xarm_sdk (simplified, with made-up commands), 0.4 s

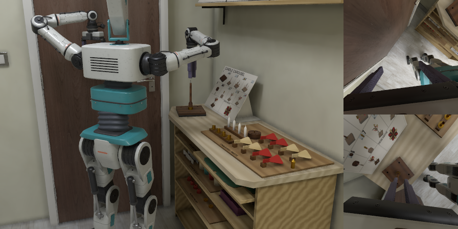R 513 -211 1095, 1 -1 -100, -96 26 -1, 24. L 263 327 1197, 0 0 -100, 0 -100 0, 128. Base. Camera -1441 -1078 1492, 85 44 -29, 46 -89 -1
right.set_servo_cartesian([513.2, -211.4, 1094.5, -179.6, -0.2, -105.4])
right.set_gripper_position(157)
left.set_servo_cartesian([262.6, 326.6, 1197.0, 179.9, 0.0, 0.0])
left.set_gripper_position(850)
base.move(0.0, 0.0, 0.0)

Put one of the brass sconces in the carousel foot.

right.set_servo_cartesian([428.8, -288.1, 1042.4, -180.2, -0.2, -98.3])
right.set_gripper_position(224)
left.set_servo_cartesian([262.5, 326.2, 1197.6, 180.0, 0.0, 0.0])
